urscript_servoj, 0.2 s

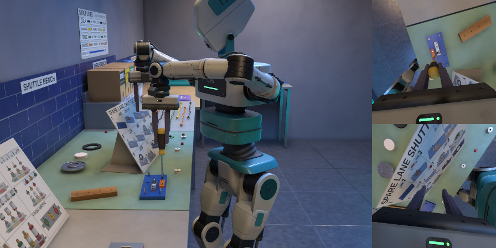R joints 124 44 -101 113 -63 92 -7, 380 -170 250, 0 1 -100, -97 26 0, 54. L joints 112 29 -102 99 -72 86 -61, 445 107 187, 0 0 -100, 78 -63 0, 29. Torso joints 385. Base. Camera 1031 1238 565, -51 -83 -24, -85 52 -1
servoj([2.1587, 0.7653, -1.7673, 1.9800, -1.1000, 1.6014, -0.1254]) # right
rq_move(147) # right
servoj([1.9512, 0.5128, -1.7819, 1.7344, -1.2501, 1.5003, -1.0733]) # left
rq_move(198) # left
set_torso([0.385])
set_base([0.000, 0.000, 0.0000])

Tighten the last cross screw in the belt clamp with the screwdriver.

servoj([2.1584, 0.7642, -1.7678, 1.9801, -1.1007, 1.6007, -0.1245]) # right
servoj([1.9149, 0.5169, -1.7474, 1.7299, -1.2738, 1.5237, -1.5750]) # left
rq_move(255) # left
set_base([0.000, 0.000, -0.0004])
